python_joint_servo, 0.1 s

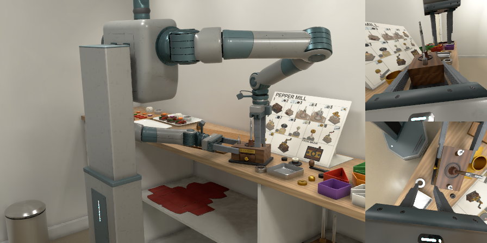R joints 92 44 -121 125 73 -65 -30, 460 -220 117, 0 0 -100, 91 41 0, 50. L joints 7 23 -46 97 109 -21 90, 492 -78 58, 40 -91 -8, -92 -40 0, 100. Torso joints 880. Base. Camera -842 -1400 607, 59 78 -22, 79 -61 -3
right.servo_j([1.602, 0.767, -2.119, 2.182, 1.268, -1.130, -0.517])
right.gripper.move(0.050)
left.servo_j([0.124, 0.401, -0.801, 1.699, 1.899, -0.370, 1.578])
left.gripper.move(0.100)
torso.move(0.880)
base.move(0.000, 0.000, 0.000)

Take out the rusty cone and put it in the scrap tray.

right.servo_j([1.649, 0.705, -2.089, 2.127, 1.365, -1.141, -0.543])
right.gripper.move(0.045)
left.servo_j([0.125, 0.399, -0.803, 1.695, 1.896, -0.364, 1.582])
left.gripper.move(0.090)
torso.move(0.881)
